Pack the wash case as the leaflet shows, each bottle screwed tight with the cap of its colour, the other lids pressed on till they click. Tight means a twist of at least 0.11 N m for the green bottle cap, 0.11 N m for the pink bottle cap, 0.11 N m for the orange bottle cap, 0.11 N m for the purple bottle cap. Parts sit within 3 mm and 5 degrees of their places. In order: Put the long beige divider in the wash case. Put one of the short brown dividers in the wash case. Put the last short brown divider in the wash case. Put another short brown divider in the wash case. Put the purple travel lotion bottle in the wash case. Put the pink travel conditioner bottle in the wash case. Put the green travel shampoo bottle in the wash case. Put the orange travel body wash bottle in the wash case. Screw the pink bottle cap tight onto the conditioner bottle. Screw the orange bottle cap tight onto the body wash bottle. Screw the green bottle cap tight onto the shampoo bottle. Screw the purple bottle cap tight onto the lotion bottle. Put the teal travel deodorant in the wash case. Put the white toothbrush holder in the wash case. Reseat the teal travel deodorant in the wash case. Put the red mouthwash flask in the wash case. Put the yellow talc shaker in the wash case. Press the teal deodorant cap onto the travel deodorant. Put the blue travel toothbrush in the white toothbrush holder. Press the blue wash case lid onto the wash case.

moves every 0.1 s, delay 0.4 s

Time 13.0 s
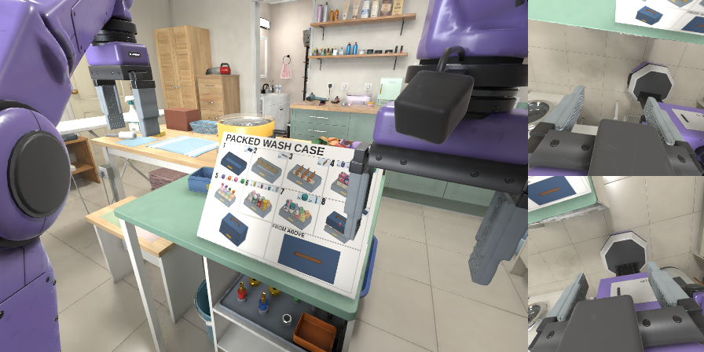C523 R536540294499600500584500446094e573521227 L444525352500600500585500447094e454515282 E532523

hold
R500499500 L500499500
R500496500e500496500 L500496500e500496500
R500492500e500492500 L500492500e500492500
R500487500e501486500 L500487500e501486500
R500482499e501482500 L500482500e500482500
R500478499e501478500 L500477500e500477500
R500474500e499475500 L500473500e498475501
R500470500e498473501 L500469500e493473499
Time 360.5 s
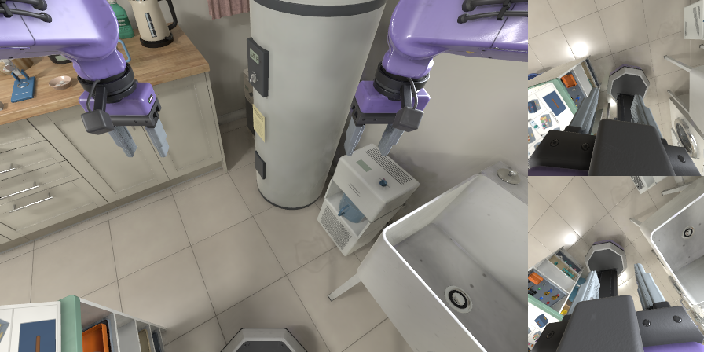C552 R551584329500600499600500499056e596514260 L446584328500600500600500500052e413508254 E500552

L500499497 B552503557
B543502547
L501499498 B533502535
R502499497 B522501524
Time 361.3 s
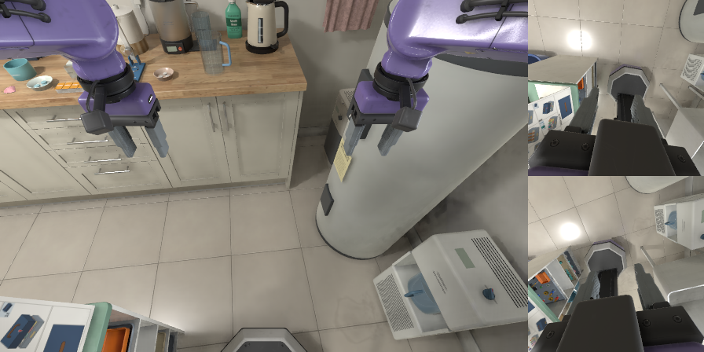C552 R551584329500600499600499499056e596514259 L446584328500600500600500500052e414508252 E500552

B537501499
R499504508 B547500497
B555500496
B561500497
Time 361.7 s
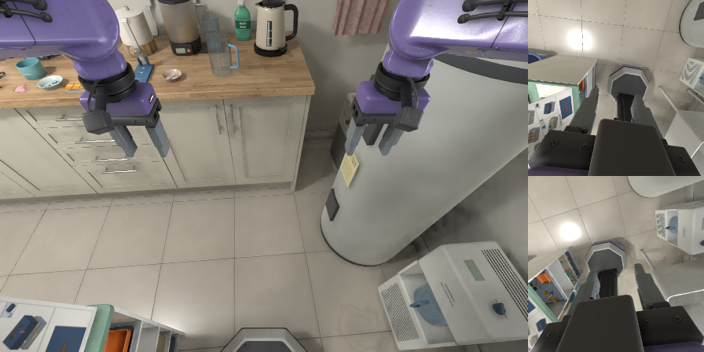C551 R551583330500600500600500499056e596514262 L446584329500600501600500500052e413509255 E500552

B565500498
R500499499 B567500498
B567500499
B565500499
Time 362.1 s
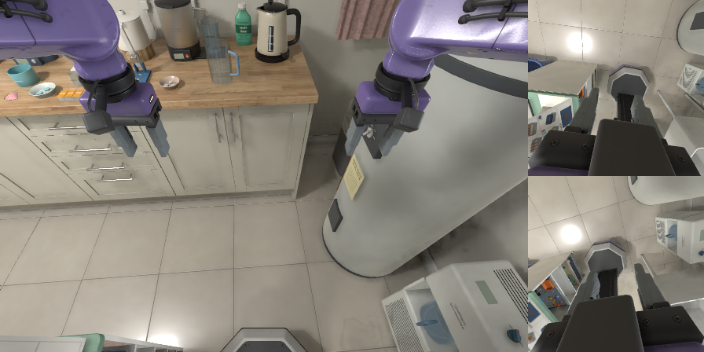C552 R552584329500600499600500499056e597514259 L446584328500600500600500500052e414508253 E500552

B561500499
B555500499
B547500499
B537500499
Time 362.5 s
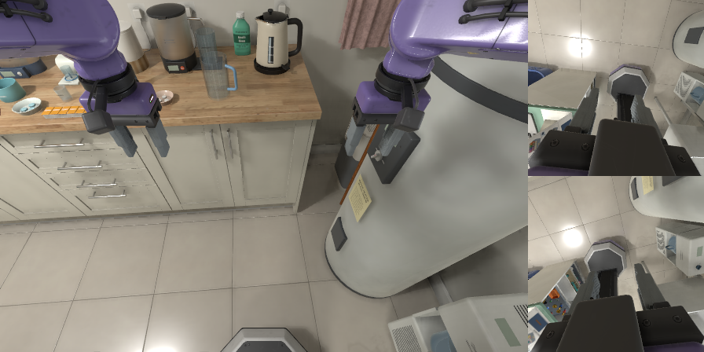C552 R551584329500600499600500499056e596514260 L446584328500600500600500500052e414508254 E500552

B527500499
B515500499
B506500500
B503500506
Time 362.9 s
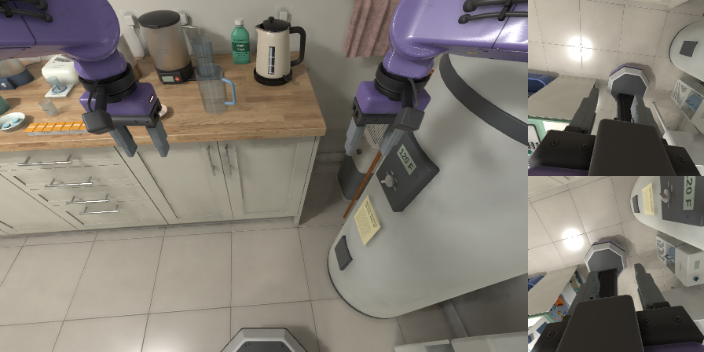C552 R551584329500600499600500499056e596514259 L446584328500600500600500500052e414508253 E500552

B506500514
B510500521
L498502504 B514500526
B518500531
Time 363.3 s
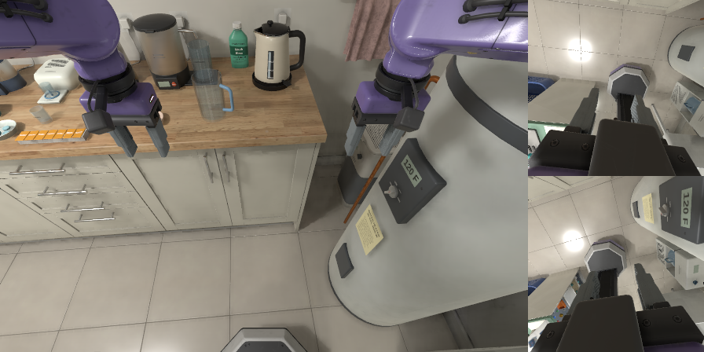C552 R551584329500600499600500499056e596514259 L446584328500600500600500500052e414508252 E500552

R499501502 B522500537
B526501543
L499500499 B529501549
R498500501 B532501553
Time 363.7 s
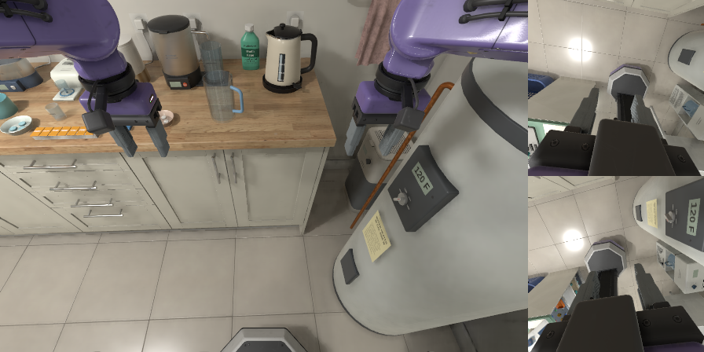C552 R551584329500600500600500499056e596514260 L446584328500600501600500500052e414508254 E500552

B534501557
B537502564
L499500500 B540502569
B543503572
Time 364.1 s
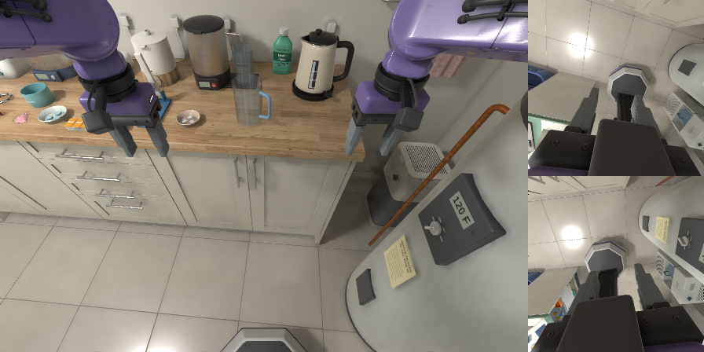C552 R551584329500600500600500499056e596514261 L446584328500600501600500500052e413508254 E500552

B545503575
B546503579
B548504581
B549504584
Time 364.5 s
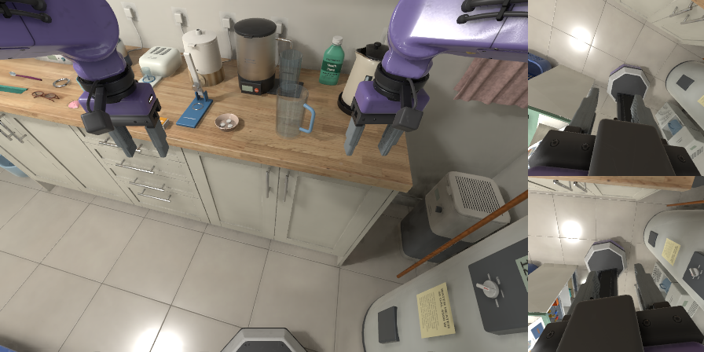C552 R551584329500600499600500499056e596514260 L446584328500600500600500500052e413508254 E500552

R498499500 B550504584
B551504584
B551504586
B551504587
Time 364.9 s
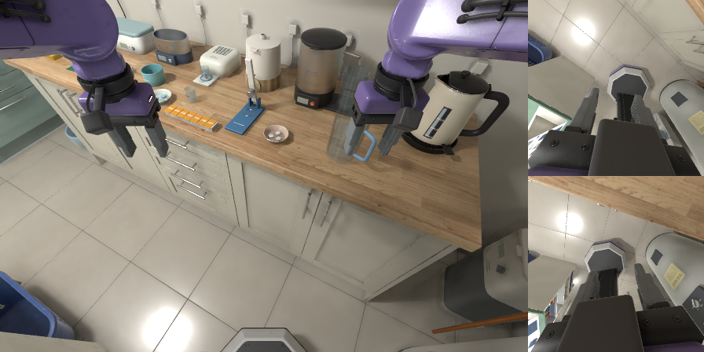C552 R551584329500600499600500499056e596514260 L446584328500600500600500500052e413508253 E500552

B551504586
B551504585
B550504584
B549504583
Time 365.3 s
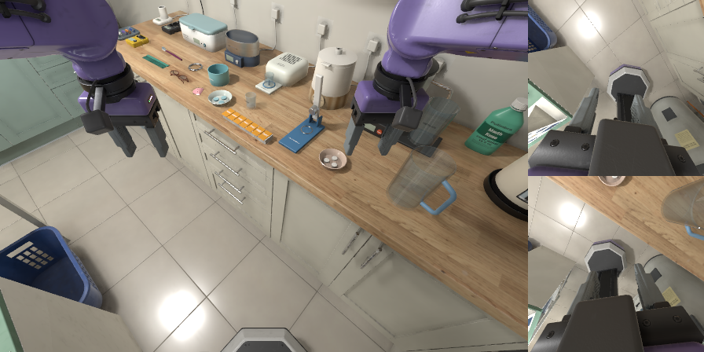C552 R551584329500600499600500499056e596514260 L446584328500600500600500500052e413508253 E500552

B548504580
B546504577
B544504573
B542504569
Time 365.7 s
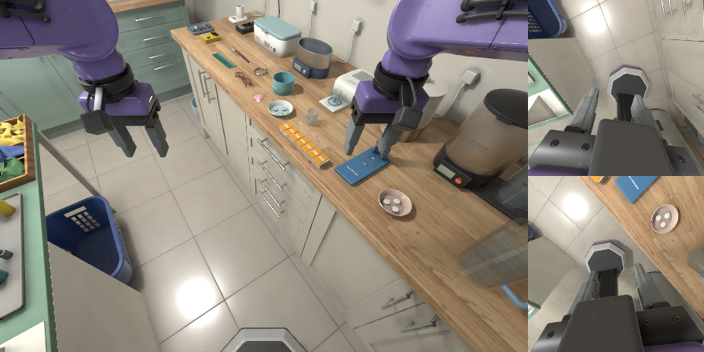C552 R551584329500600499600500499056e596514260 L446584328500600500600500500052e413508253 E500552

B539503565
B536503560
B534503556
B531503551
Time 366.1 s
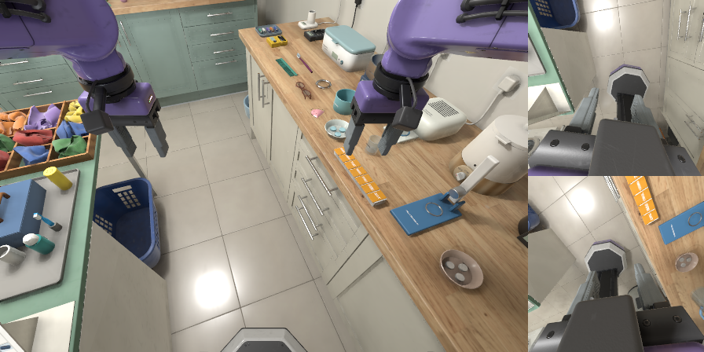C552 R551584329500600499600500499056e595514265 L446584328500600500600500500052e412508253 E500552

R500500499 B528502545
B524502538
L501499499 B521502532
R501499498 B517501526
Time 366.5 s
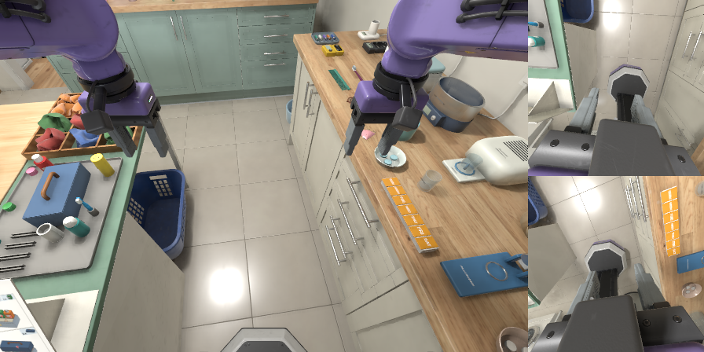C552 R551584329500600499600500499056e596514260 L446584328500600500600500500052e413508253 E500552

R501499498 B513501520
B509501515
R502500498 L501499499 B506501511
B504501505
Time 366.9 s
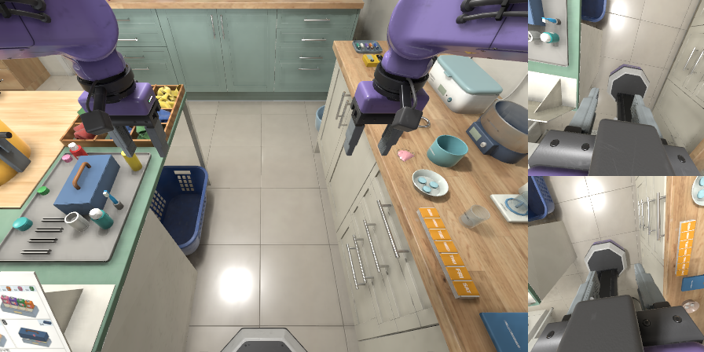C552 R551584329500600499600500499056e596514260 L446584328500600500600500500052e414508253 E500552

L501500499 B510501502
B524501501
B539501498
B550500492
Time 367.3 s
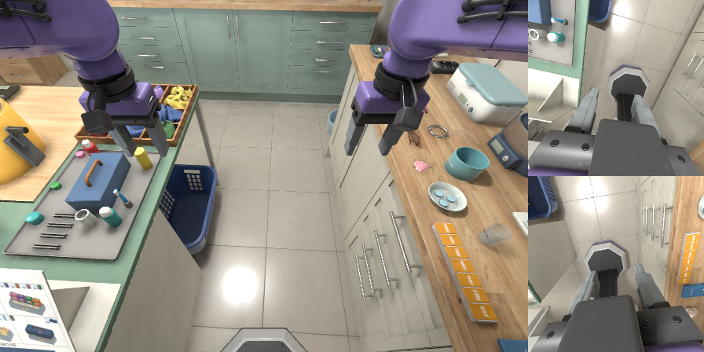C552 R551584329500600499600500499056e596514260 L446584328500600500600500500052e414508253 E500552

B556500490
B556499491
B550499492
B540499493
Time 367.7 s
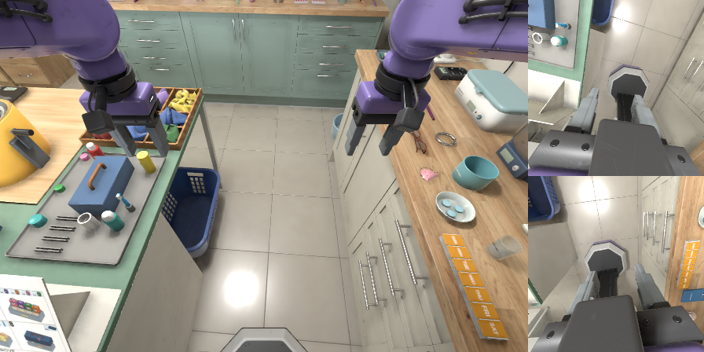C551 R552583330500600500600500499056e596514263 L446583329500600501600500500052e414509256 E500552

B525499494
B510499495
hold
hold
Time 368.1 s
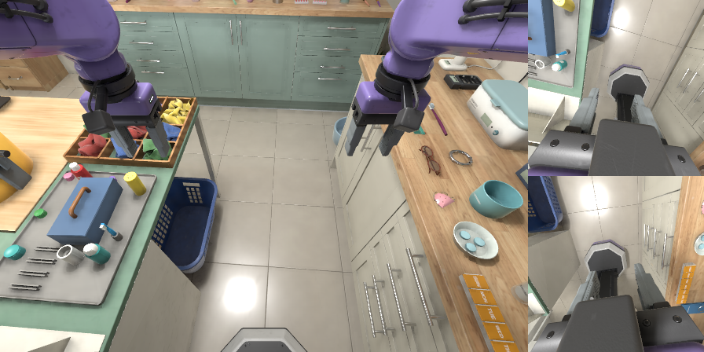C552 R552584329500600499600500499056e596514258 L446584328500600500600500500052e414508252 E500552

hold
hold
R499501503
hold
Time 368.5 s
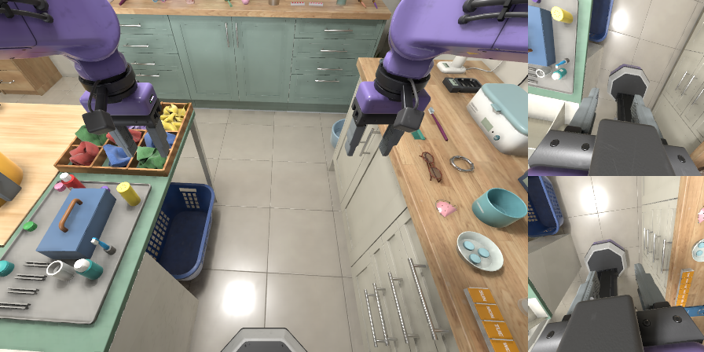C552 R552584329500600499600500499056e596514259 L446584328500600500600500500052e414508253 E500552

hold
hold
hold
hold
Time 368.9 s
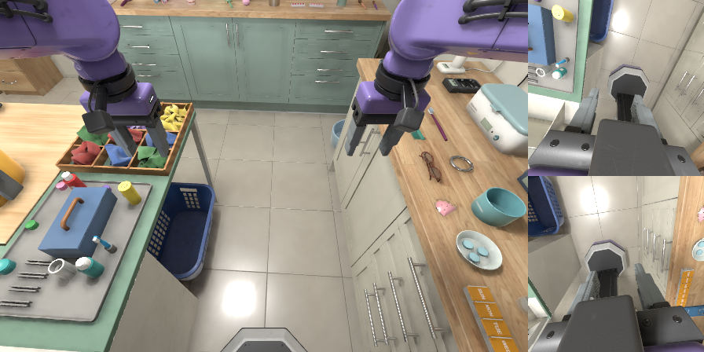C552 R552584329500600499600500499056e596514260 L446584328500600500600500500052e414508253 E500552

hold
B500500500
B503500500
B509500500
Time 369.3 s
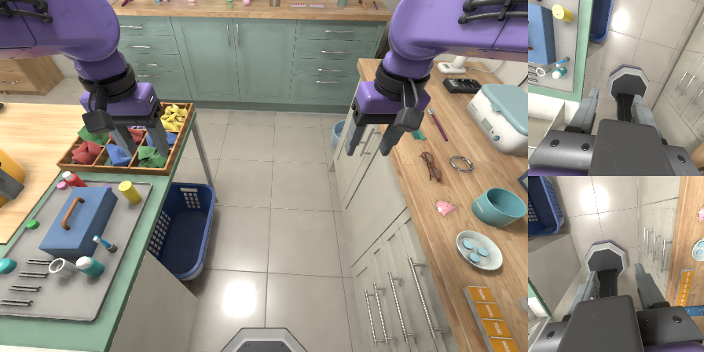C552 R551584329500600499600500499056e596514260 L446584328500600500600500500052e414508254 E500552

B518500500
B527500500
B536500500
B544500500
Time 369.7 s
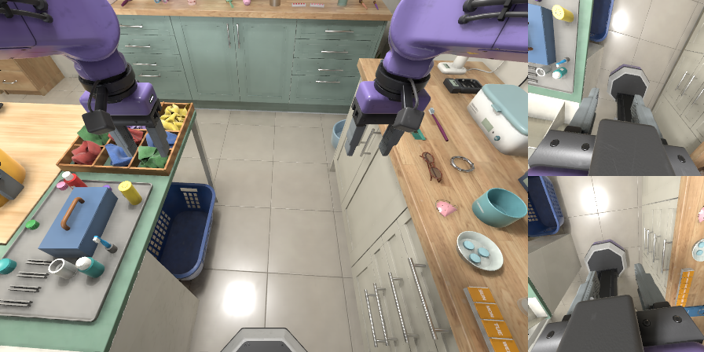C552 R551584329500600499600500499056e596514260 L446584328500600500600500500052e414508254 E500552

B550500499
B556500499
B562500499
B566500499
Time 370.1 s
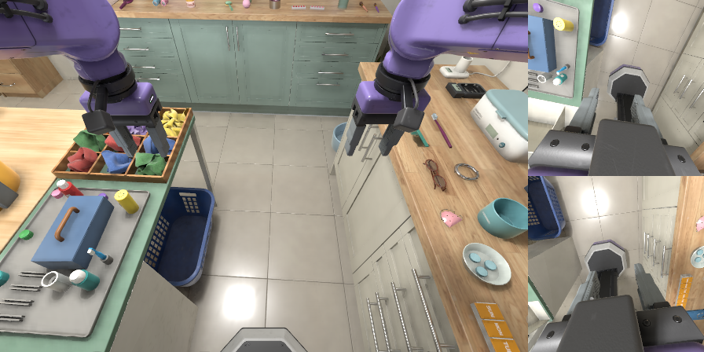C552 R551584329500600500600500499056e596514261 L446584328500600501600500500052e414508254 E500552

B569500499
B571500499
B572500499
B571500499
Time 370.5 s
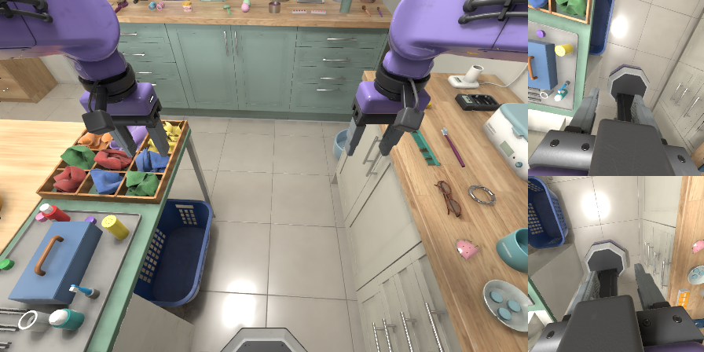C552 R551584329500600500600500499056e596514264 L446584328500600501600500500052e414508258 E500552

B570500499
B568500499
B564500499
B559500499
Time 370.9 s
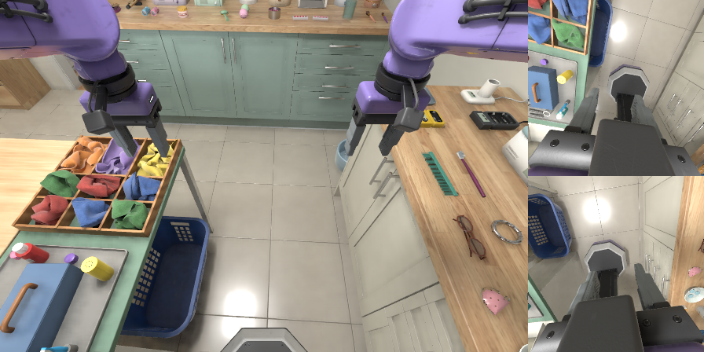C552 R551584329500600499600500499056e596514260 L446584328500600500600500500052e414508253 E500552

B554500499
B548500499
B540500500
B532500500
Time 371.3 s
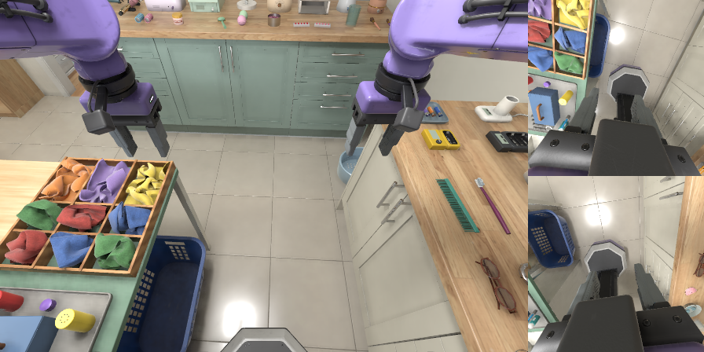C552 R551584329500600499600500499056e596514259 L446584328500600500600500500052e414508253 E500552

B523500500
B515500500
hold
B501500505
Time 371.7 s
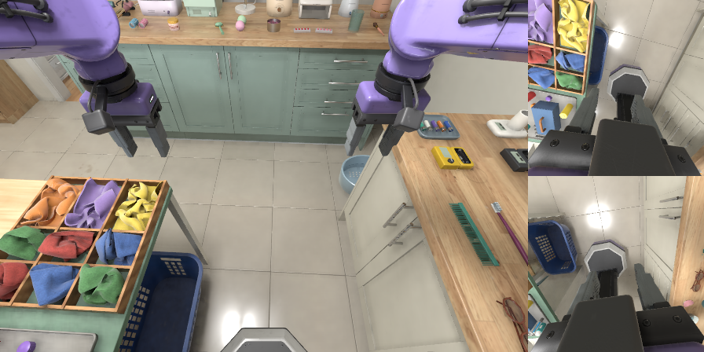C552 R551584329500600499600500499056e596514259 L446584328500600500600500500052e414508253 E500552

B499500514
B500500526
R498500501 B500500537
L498501501 B500500547
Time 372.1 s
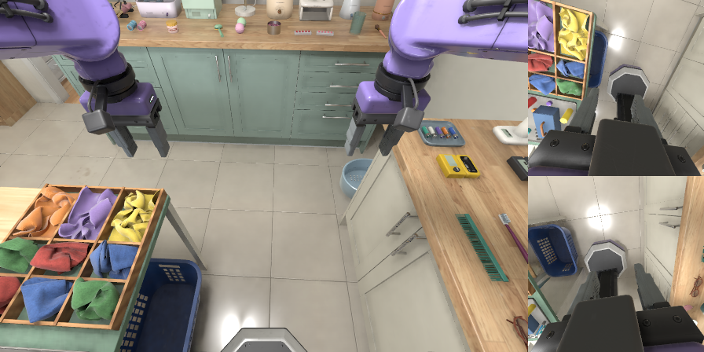C552 R551584329500600499600500499056e596514259 L446584328500600500600500500052e414508253 E500552

B500500555
B500500562
R499499499 L499499498 B500500569
B500500575
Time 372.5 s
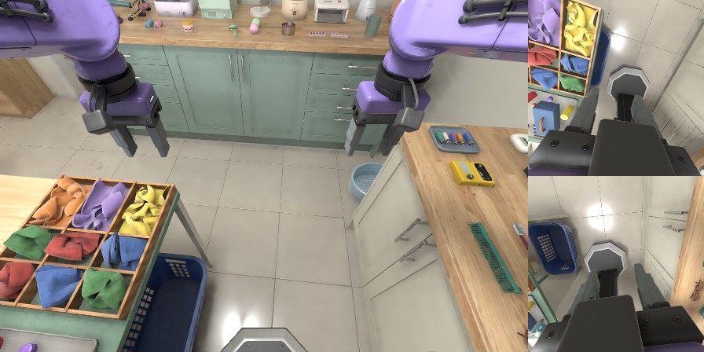C552 R551584329500600500600500499056e596514260 L446584328500600500600500500052e413508254 E500552

L499500500 B500500578
B500500580
L499500500 B500500582
B500500582
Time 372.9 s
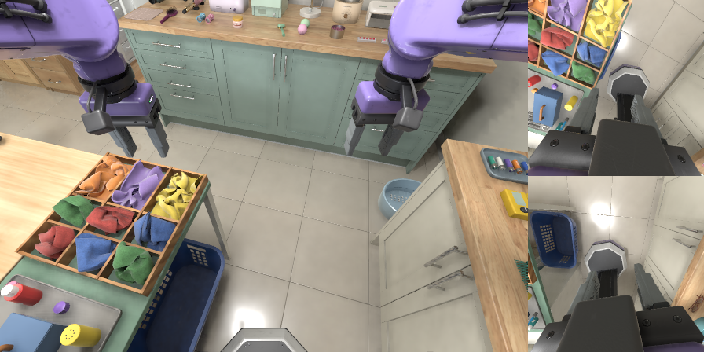C552 R551584329500600499600500499056e596514260 L446584328500600500600500500052e413508253 E500552

B500500580
B500500576
B500500571
B500500565
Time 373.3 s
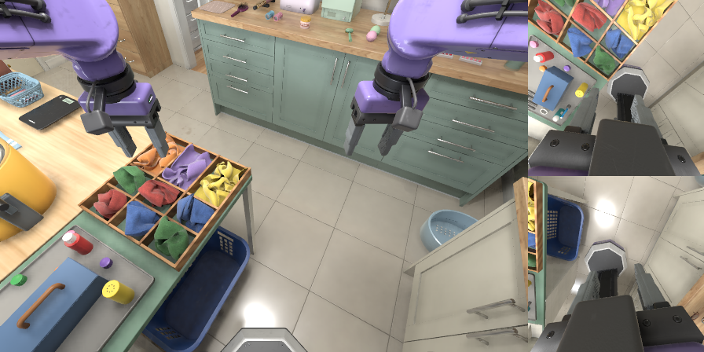C552 R551584329500600499600500499056e596514260 L446584328500600500600500500052e413508253 E500552

B500500557
B500500549
R501500499 L501500500 B500500539
L502500500 B500500530
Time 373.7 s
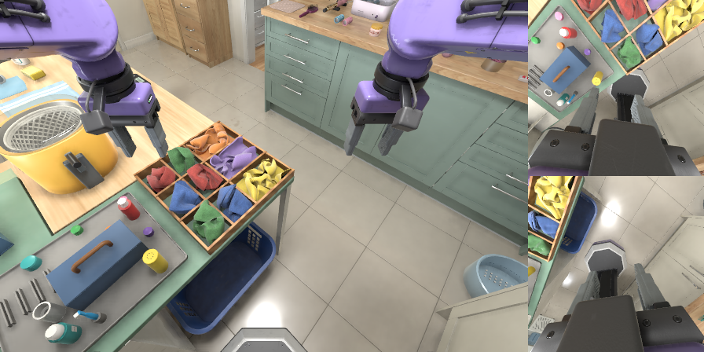C552 R551584329500600499600500499056e596514260 L446584328500600500600500500052e414508253 E500552

B500500519
B500500509
R502500500 L502500500
hold
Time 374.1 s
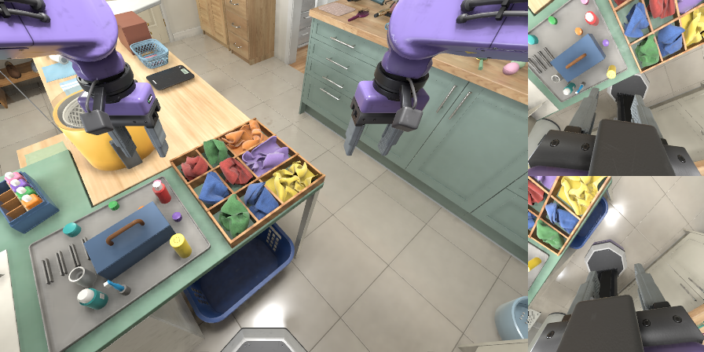C552 R551584329501600499600499499056e596514260 L446584328500600500600500500052e414508253 E500552

hold
hold
hold
L496504505500499500490
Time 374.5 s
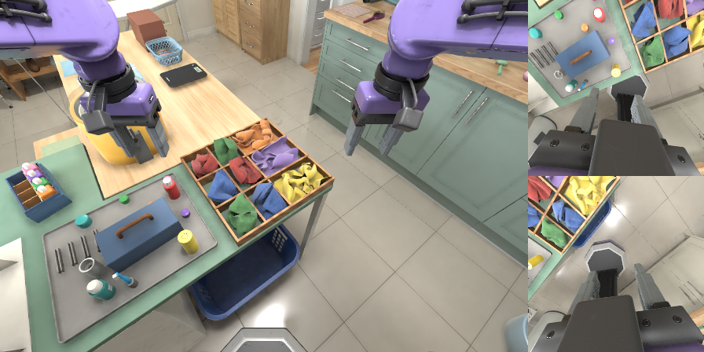C552 R551584329500600499600500499056e596514260 L446584328500600500600500500052e414508253 E500552

L492508511500497500500
L486513519500495500500
L482517526500494500500
L478523531500492500500
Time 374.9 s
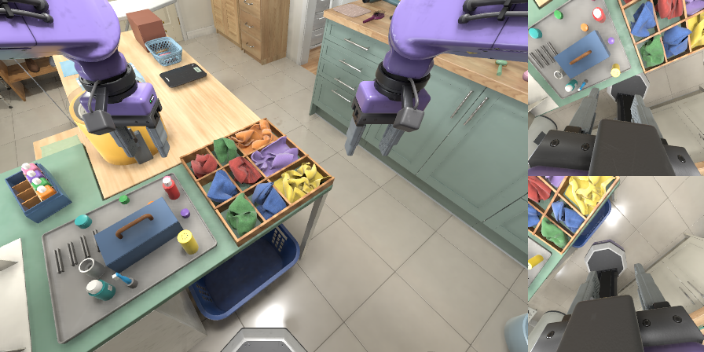C552 R551584329500600499600500499056e596514260 L446584328500600500600500500050e414508254 E500552

L475527535500491500500
L474528537500491500500
L474528537501491500500
L473528537501491500500e497521532
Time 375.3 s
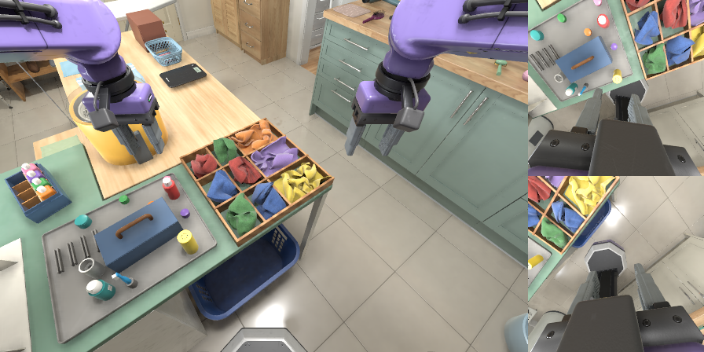C552 R551584329500600499600500499056e596514260 L441589335500600500600500506042e414510258 E500552

L473528537501490500500e497524532
L472528537501490500500
L473528537501490500500
L475528537501490500500
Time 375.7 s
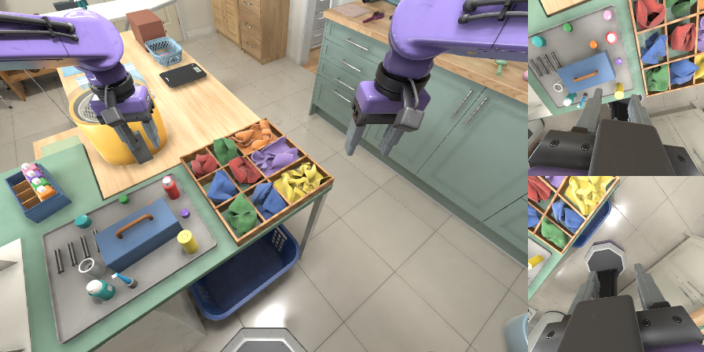C552 R551584329500600499600500499056e596514260 L433598347500600499599500517042e414515269 E500552

L477529535501491500500
L481534531501491501500
L485540526501492501500
L489545522501493500500
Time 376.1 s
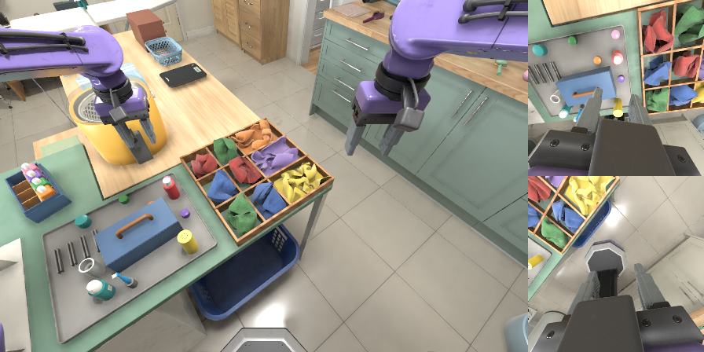C552 R551584329500600499600500499056e596514260 L424608360500600499596500528042e414524280 E500552

L492547519501493500500
L494549518501493500500
L495550516501493500500
L497550512
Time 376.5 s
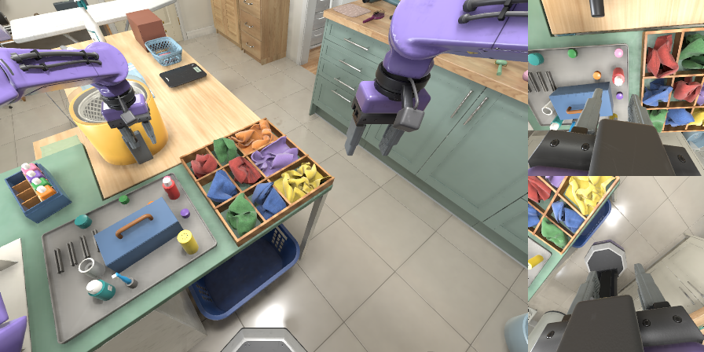C552 R551584329500600499600500499056e596514260 L417620370500600499593500538042e416535291 E500552

L498549507
L498548503
L499546502
L500538502
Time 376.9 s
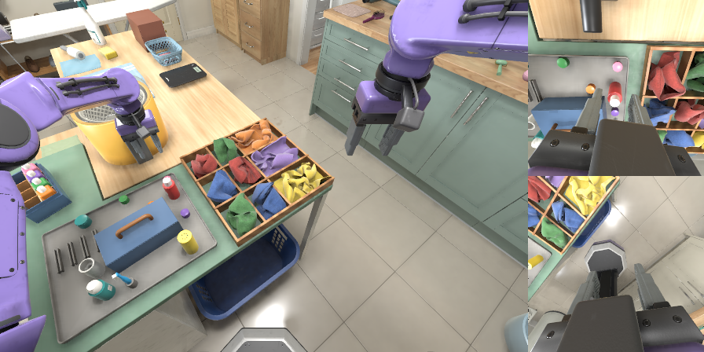C552 R551584329500600499600500499056e596514260 L415637376500600499589500545042e418548299 E500552

L501529502
L500516501
L500507500
hold
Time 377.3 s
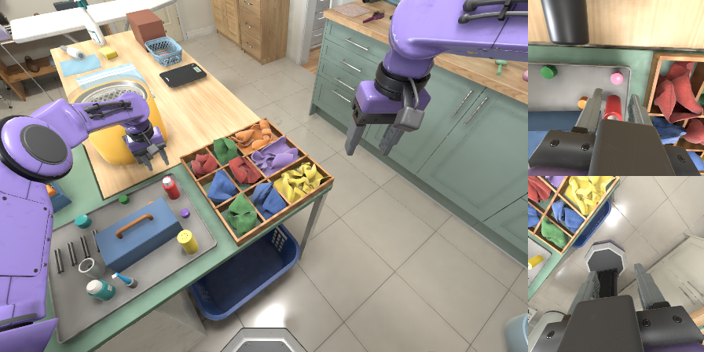C552 R551584329500600499600500499056e596514260 L414653378500600500589500546042e419559303 E500552

hold
hold
hold
L500501500
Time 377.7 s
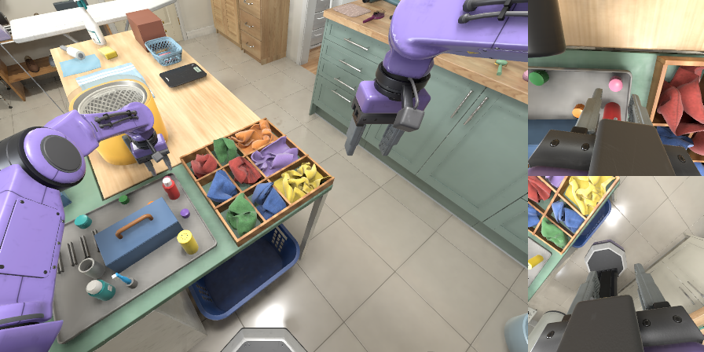C552 R551584329500600499600500499056e596514260 L414659378500600500589500546042e420565304 E500552

L500503500
L500505500
L500506500
L500506500
L500507500
L500507500
